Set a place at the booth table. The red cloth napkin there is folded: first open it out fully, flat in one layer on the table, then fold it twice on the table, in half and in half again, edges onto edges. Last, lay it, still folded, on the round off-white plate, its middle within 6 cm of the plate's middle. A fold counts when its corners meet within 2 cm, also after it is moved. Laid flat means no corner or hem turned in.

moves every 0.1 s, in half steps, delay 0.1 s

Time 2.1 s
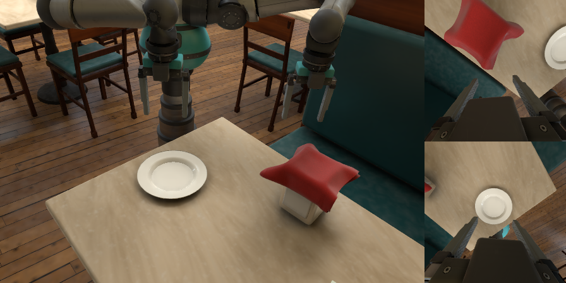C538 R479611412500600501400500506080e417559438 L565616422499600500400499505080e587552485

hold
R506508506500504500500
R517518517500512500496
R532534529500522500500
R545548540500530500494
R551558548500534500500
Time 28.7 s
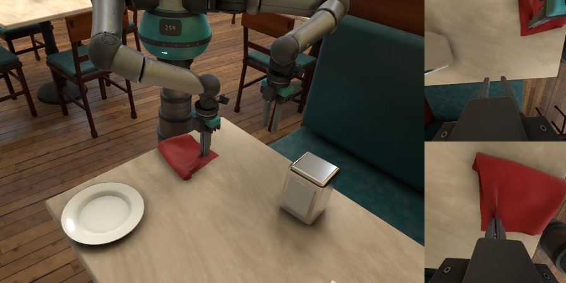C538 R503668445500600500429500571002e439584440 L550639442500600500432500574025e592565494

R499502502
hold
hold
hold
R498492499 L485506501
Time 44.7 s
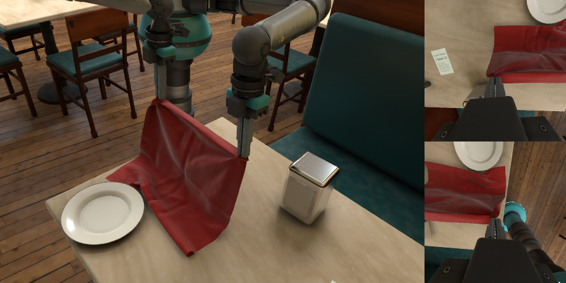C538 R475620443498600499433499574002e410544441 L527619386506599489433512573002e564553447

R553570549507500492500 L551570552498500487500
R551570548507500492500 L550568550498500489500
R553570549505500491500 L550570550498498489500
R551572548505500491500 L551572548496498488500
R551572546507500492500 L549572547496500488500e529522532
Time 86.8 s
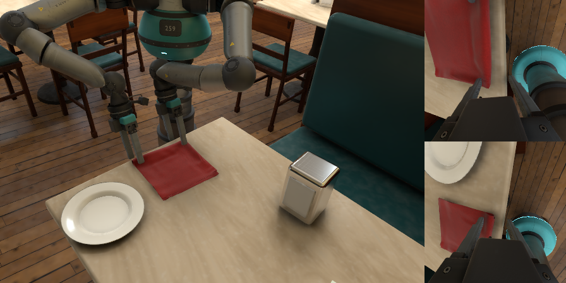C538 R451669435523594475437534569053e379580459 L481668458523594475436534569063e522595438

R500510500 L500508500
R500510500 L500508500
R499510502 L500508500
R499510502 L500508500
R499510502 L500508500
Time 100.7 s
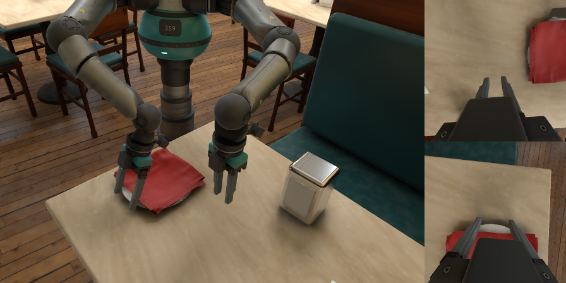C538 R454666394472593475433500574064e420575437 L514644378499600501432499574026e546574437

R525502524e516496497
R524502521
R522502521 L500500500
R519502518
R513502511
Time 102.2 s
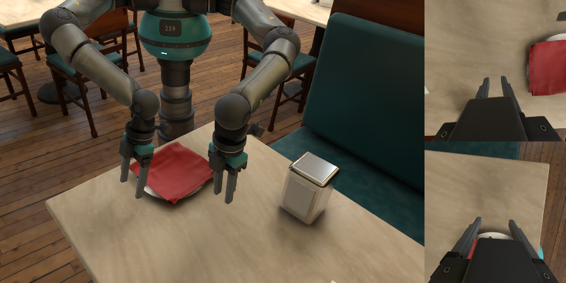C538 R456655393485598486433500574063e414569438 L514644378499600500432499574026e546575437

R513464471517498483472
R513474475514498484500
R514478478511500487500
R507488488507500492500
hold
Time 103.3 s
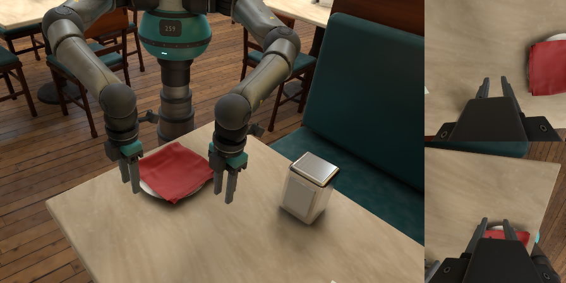C538 R459647386500600500432500573035e418569437 L514644378499600500432499574026e546575437

R531510513501472503500
R536512517501466503505
R538512518499466502500
R539512516500466500500
R539512516500466500500
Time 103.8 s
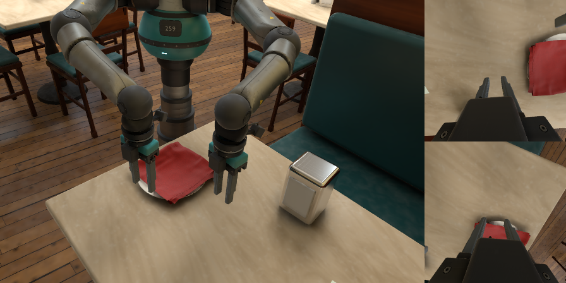C538 R468650390499600500414499552041e424571436 L514644378499600500432499574026e546575437

R541512517500466500505
R539512516500464500500
R539512516501464503500
R539512516501466503500
R539514516500466500504
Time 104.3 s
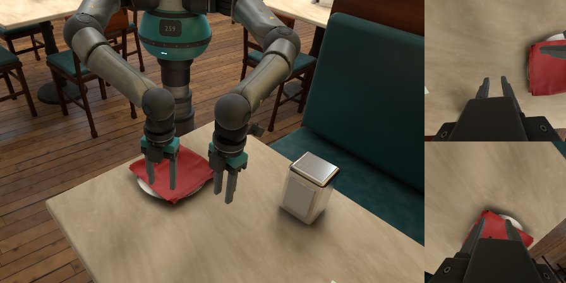C538 R479653394498600500402498521046e432573436 L514644378499600500432499574026e546575437

R535518515500468500500
R531524513500472500500
R520530509500484500500
R505532504500494500500
R500522500
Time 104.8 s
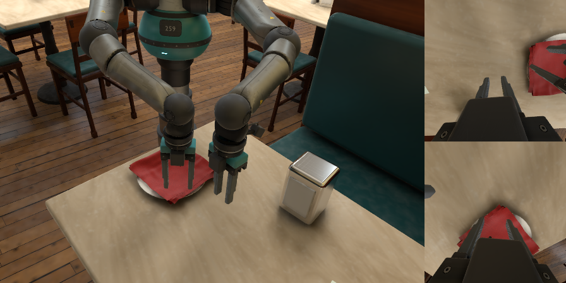C538 R487659397498600500400498498050e438578438 L514644378499600500432499574026e546575437

hold
hold
hold
hold
R500504500
R500506500
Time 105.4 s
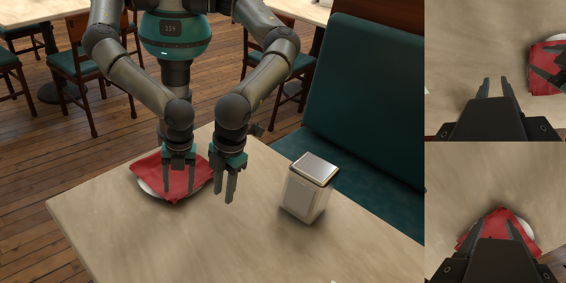C538 R487661397498600500400498498050e438579438 L514644378499600500432499574026e546575437

R500508500
R500508500
R500508500
R500506500
R500506500
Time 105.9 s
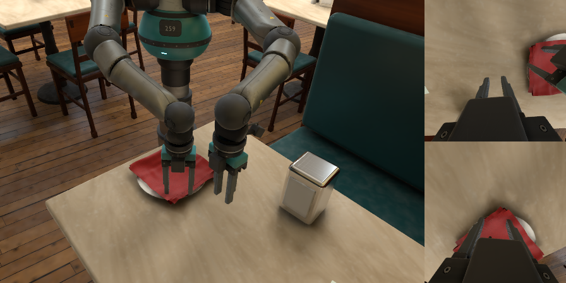C538 R487663397498600500400498498050e439580438 L514644378499600500432499574026e546575437

R500506500
hold
hold
hold
R499504502500500500494
R501502503
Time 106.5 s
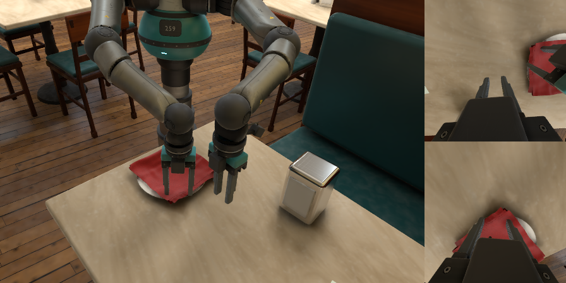C538 R487663397498600500400498498046e439580438 L514644378499600500432499574026e546575437

R504502501499500502496
hold
R504502501500500500497
R504502499
hold
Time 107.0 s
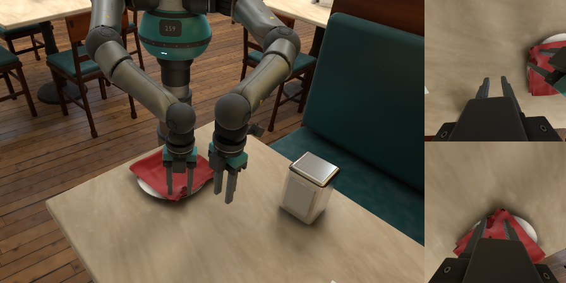C538 R488663398498600500400498498038e440580438 L514644378499600500432499574026e546575437

R504502501
hold
hold
hold
R502484501
R500466500500502500500
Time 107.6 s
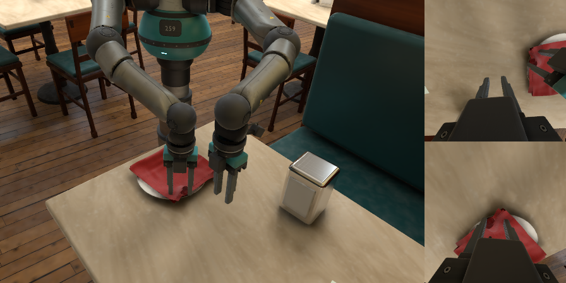C538 R488663398498600500400498498039e439579438 L514644378499600500432499574026e546575437

R491452495500508500500
R481450493500516500497
R471462487500524500500
R461478484500532500497
R457488483501536498500
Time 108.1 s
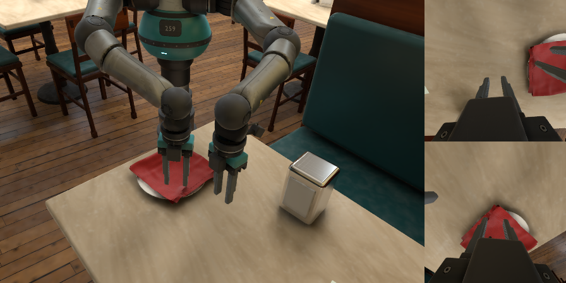C538 R483653396498600500401498512034e433573436 L514644378499600500432499574026e546575437

R457490483501538498500
R457490483501538498500
R457490483500536500496
R456490480500536500500
R456490480500536500500
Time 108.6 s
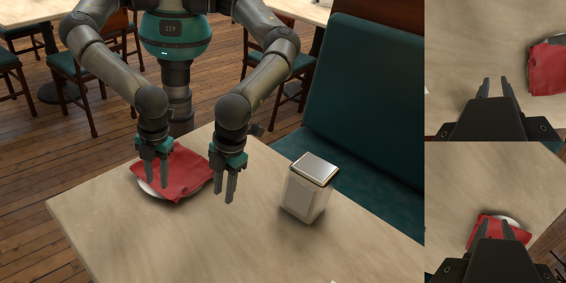C538 R472650391499600500411499545030e424571436 L514644378499600500432499574026e546575437

R456488482498536499500
R459488483498536499496
R465490485501532498500
R471494487501526498500
R484496492500514500500
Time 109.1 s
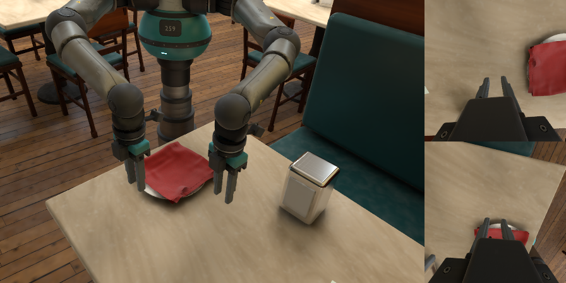C538 R461647387500600500430500571026e418570437 L514644378499600500432499574026e546575437

hold
hold
hold
L498504516500496500497
L495508538500490500500
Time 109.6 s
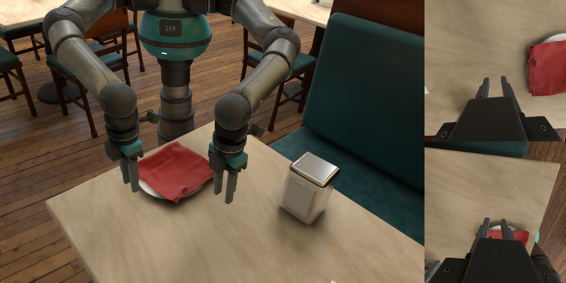C538 R459647386500600500433500574026e418570437 L514644379499600500432499573025e548575438

L494514564500484500494
L492518580500480500487e555498530
L493520591502478501500
L490518594502478501497
L489520596502478501500
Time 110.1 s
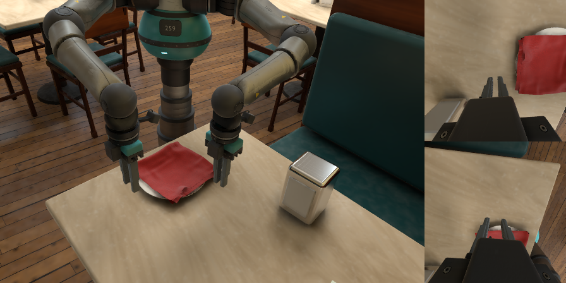C538 R460647386500600500432500574026e418570437 L513649398500600500421500561006e561576446

L490520594502478501495
L492526580502482501500
L494530559502486501500
L496538535502492501500
L499544515
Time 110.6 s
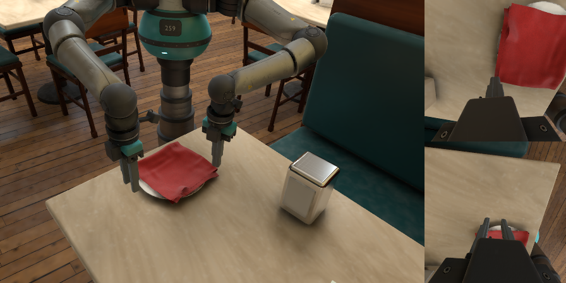C538 R460647386500600500432500574026e418570437 L511656418500600500412500547000e568580452

L501540504
L499534502
L497528501
L497524501
L498514499
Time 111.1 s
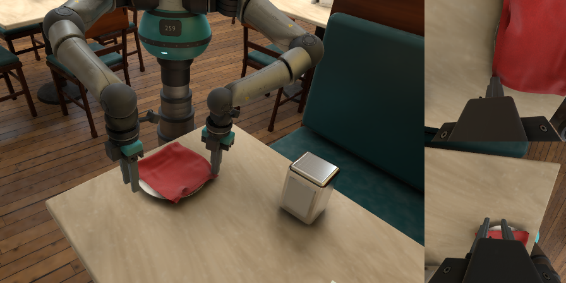C538 R460647386500600500432500574026e418570437 L511665419500600501412500547000e566584452

hold
hold
hold
hold
L503484499
L503468499e507478498
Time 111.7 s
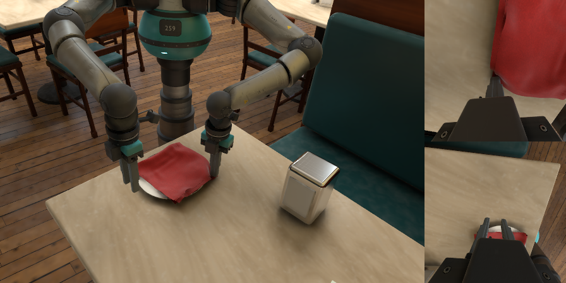C538 R460647386500600500432500574026e418570437 L511665419500600501412500547000e566584452

L503454497
L505448491500502500510
L509450476500506500507
L511458457500510500508
L513468435500518500500
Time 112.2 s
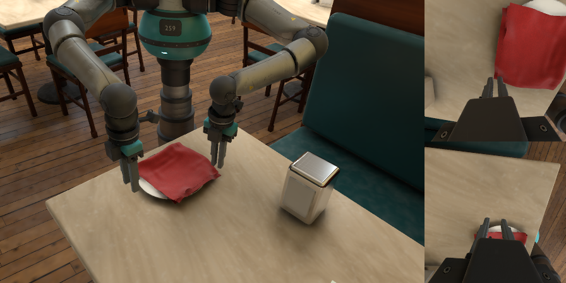C538 R460647386500600500432500574026e418570437 L513653414500600500414500551008e568577451

L515476418500522500510
L516480414500524500500
L517480412498524499505
L516480414498522499500
L514482420499520497503
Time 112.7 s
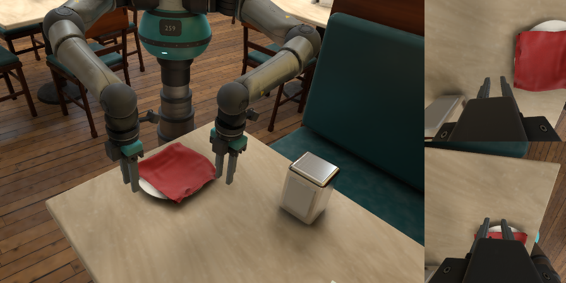C538 R460647386500600500432500574026e418570437 L516647392499600501426499568023e559575444

L510486436498516499500
L507490456498512499500
L506496479
hold
hold
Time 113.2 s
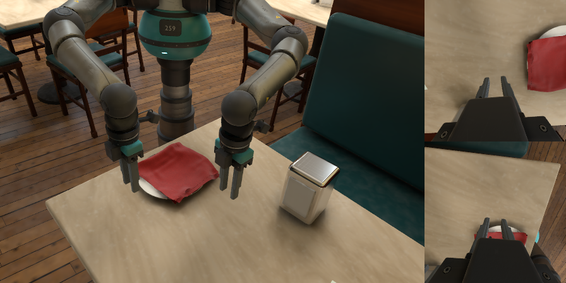C538 R460647386500600500432500574026e418570437 L518644382500600500433500574026e552575439

L502500501500500500500
hold
hold
R493484495500500500510 L501484496500500500510e502484501
R487466489500500500524 L504466495500500500524
R481450482 L506450494
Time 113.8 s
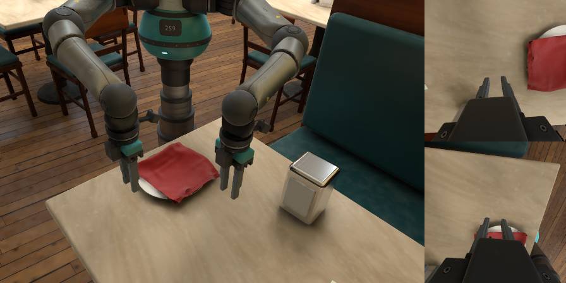C538 R459644385500600500432500574035e418568437 L518642381500600500433500574033e552572439

R481446482500500500521 L506446494500500500523
R483450483 L506450494
R486458486 L504460495
R490476492 L503476497
R497492497
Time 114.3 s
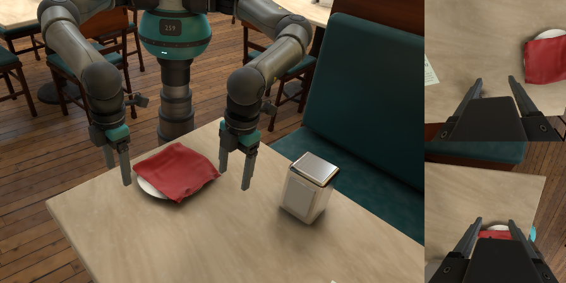C538 R454632381500600500432500574060e417562437 L519630380500600500433500574060e552567439

hold
hold
hold
hold
hold
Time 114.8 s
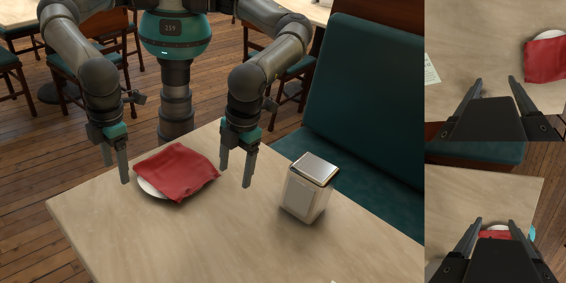C538 R454632381500600500432500574060e417562437 L519629380500600500433500574060e552567439

hold
hold
hold
hold
hold
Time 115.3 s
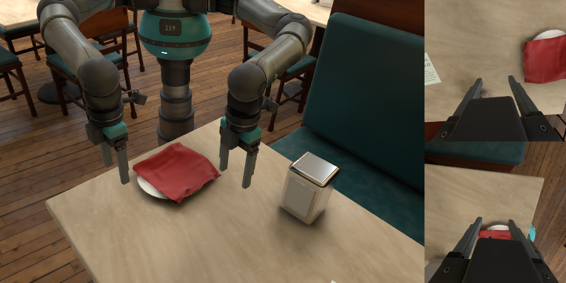C538 R454632381500600500432500574060e417562437 L519629380500600500433500574060e552567439

done
